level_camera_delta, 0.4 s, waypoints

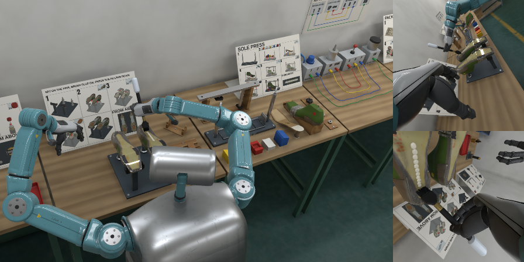R -132 1170 1310, -23 48 85, -93 16 -34, 9, tips 15 33 124, 21 57 125, 4 57 126. L -366 1140 1033, 0 100 0, -62 0 -78, 85, tips 15 3 125, 21 -97 125, 4 -97 125. Base. Camera 1433, 7 70 71, 100 -9 0

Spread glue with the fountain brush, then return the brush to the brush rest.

R498487501500500500491t500516495i500491496m500492496 L500500500t500500500i500500500m500500500
